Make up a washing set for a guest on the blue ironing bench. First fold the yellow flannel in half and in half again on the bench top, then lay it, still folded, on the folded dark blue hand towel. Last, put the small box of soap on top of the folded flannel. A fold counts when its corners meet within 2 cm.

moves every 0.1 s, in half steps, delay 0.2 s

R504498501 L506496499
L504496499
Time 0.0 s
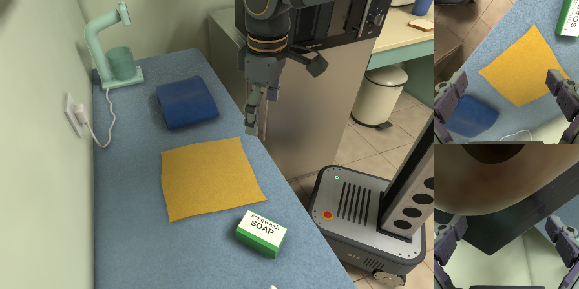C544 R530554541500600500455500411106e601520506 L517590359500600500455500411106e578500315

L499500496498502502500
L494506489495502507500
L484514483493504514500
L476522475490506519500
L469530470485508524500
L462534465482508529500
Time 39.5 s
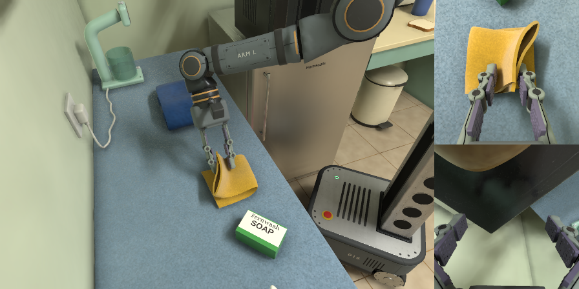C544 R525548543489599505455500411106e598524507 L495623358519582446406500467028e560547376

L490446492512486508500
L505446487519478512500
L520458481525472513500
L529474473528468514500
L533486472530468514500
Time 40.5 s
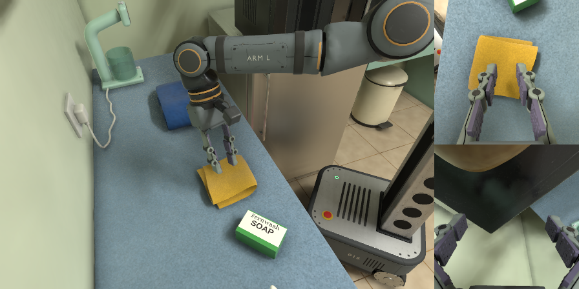C544 R525547543490599505455500411106e598524507 L497614351518595473419499442028e567547355

hold
L504496499
hold
L502500500
L494516501
L486534503
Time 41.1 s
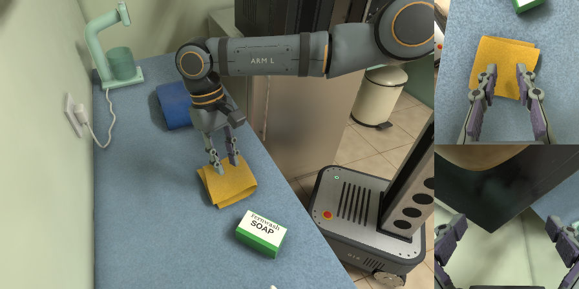C544 R525548543490599505455500411106e598524507 L497614351518595475420499440028e567547353

L484546503
L485550505500500500500
L491548504
L497542503
L502526502
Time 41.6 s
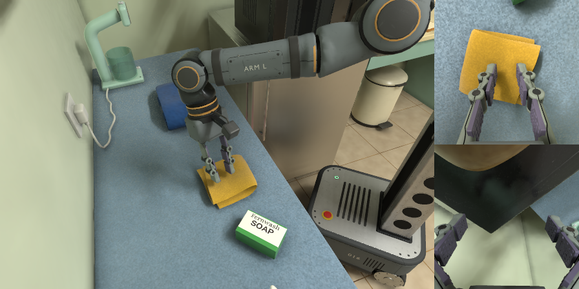C544 R525548543489599505455500411106e598524507 L494622351519595475420500440028e562546360

hold
L504506501
hold
hold
hold
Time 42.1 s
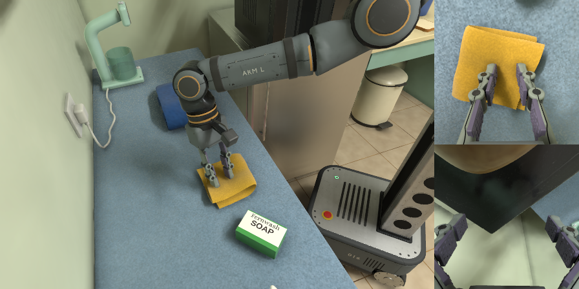C544 R526548544489599505455500411106e598524507 L494625351518595475420500440028e561546362

L509504502498508500500
L513504503496518499500
L522504505493532495500
L530504506492540493500
L534504505490544494500
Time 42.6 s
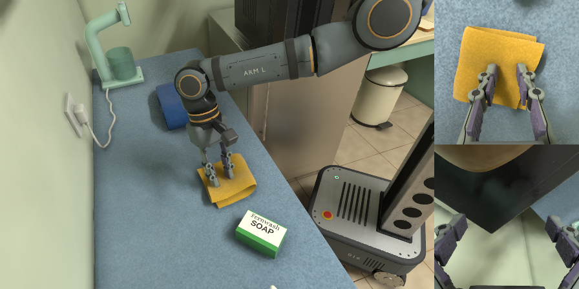C544 R525548544489599505455500411106e598524507 L494625352516595472415499447028e563547362

L536504504490544494500
L536504506489546496500
L536504506489546496500
L536504506489546496500
L534504507489544496500
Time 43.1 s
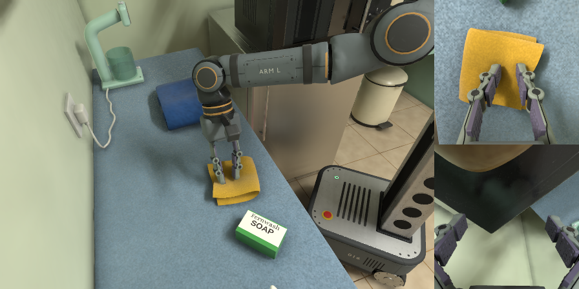C544 R525548543490599505455500411106e598524507 L500625353509592462403498474027e573553359

L534504507489544496497
L534504507489544496508
L536504506489546496500
L536504506489546498500
L536504506490546500500
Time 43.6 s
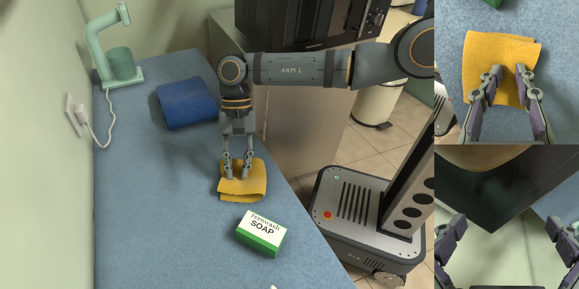C544 R525548544490599505455500411106e598524507 L505625354497589454400499505026e583557356

L536504506490544500500
L536504506490544500500
L536504506490544500500
L536504506490546502500
L536504506490546502500
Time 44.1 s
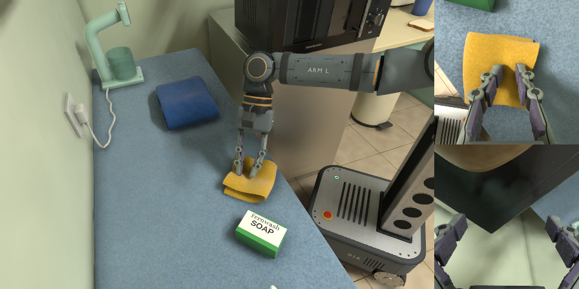C544 R525548544490599505455500411106e598524507 L511625355481585451406499534026e595559352

L536504506491546504500
L536504506491544504500
L536504506491544506500
L536504506493546506500
L538504506493546506500
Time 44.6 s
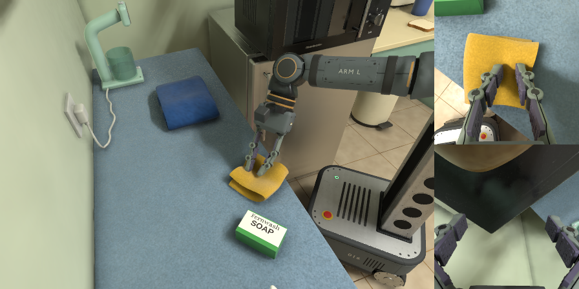C544 R525548544489599505455500411106e598524507 L517625357463581453421499561026e608559346

L538504504493546506500
L538504504493546506500
L538504504493546508500
L534504505495542505500
L529502504497534505500
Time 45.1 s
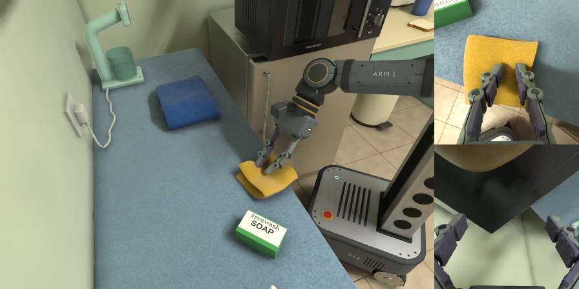C544 R525548544489599505455500411106e598524507 L523625358446576463443500582026e619554339

L521490502498522502500
L515478501
L508466498
L504462499
L502470500
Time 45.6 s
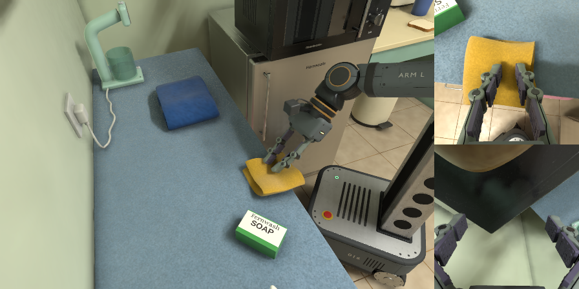C544 R525548544489599505455500411106e598524507 L527623358439574471457500590026e623548333

hold
hold
hold
hold
L504496501503492505540
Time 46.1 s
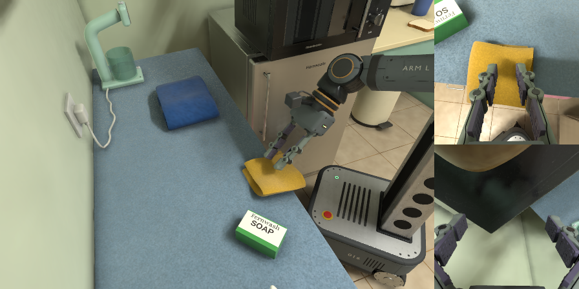C544 R525548543489599505455500411106e598524507 L527620358440574471457500590027e622546330

L509494502508484510540
L516490507512476518540
L522488507515468523540
L525490509518464527538
L522492507521462528500
L522494507521462528500
